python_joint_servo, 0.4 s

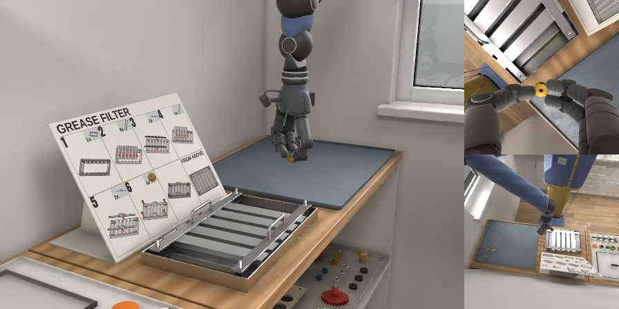R joints 110 25 -127 123 -57 0 -139, 602 -94 136, 1 0 -100, 78 -63 1, 15, tips 0 -22 159, 15 16 160, -15 16 161. Torso joints 845. Base. Camera 56 973 488, 54 -80 -28, -83 -56 -1
arm.servo_j([1.923, 0.440, -2.218, 2.155, -0.998, -0.001, -2.424])
arm.gripper.move(0.015)
arm.move_thumb(0.000, -0.022, 0.159)
arm.move_index(0.015, 0.016, 0.160)
arm.move_middle(-0.015, 0.016, 0.161)
torso.move(0.845)
base.move(0.000, 0.000, 0.000)

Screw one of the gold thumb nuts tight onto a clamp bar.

arm.servo_j([1.890, 0.379, -2.250, 2.224, -0.954, -0.083, -2.787])
arm.gripper.move(0.001)
arm.move_thumb(0.000, -0.015, 0.156)
arm.move_index(0.015, 0.011, 0.158)
arm.move_middle(-0.015, 0.011, 0.158)
torso.move(0.843)
